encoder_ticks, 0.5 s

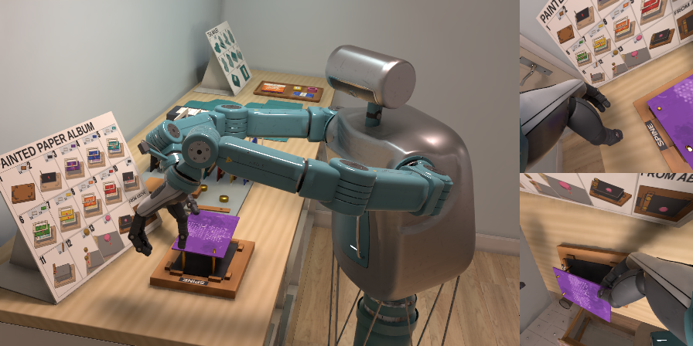R joints 106 13 -85 58 130 -72 107, 598 74 95, -33 94 -10, 11 -6 -99, 0, tips 15 41 123, 19 53 123, 3 51 124. L joints 122 30 -94 52 96 -77 4, 703 261 121, -19 6 -98, -93 30 20, 50, tips 15 -14 124, 21 -79 125, 4 -79 125. Torso joints 153. Base. Camera 933 1384 717, -32 -88 -35, -95 31 9
3250,2200,1082,2710,3524,1230,3268,0,15,41,123,19,53,123,3,51,124,3438,2393,979,2635,3146,1178,2094,50,15,-14,124,21,-79,125,4,-79,125,153,0,0,2048

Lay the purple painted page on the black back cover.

3238,2196,1082,2703,3520,1229,3254,0,15,70,108,20,35,113,5,41,118,3438,2393,979,2635,3146,1178,2094,50,15,-14,124,21,-79,125,4,-79,125,153,0,0,2048
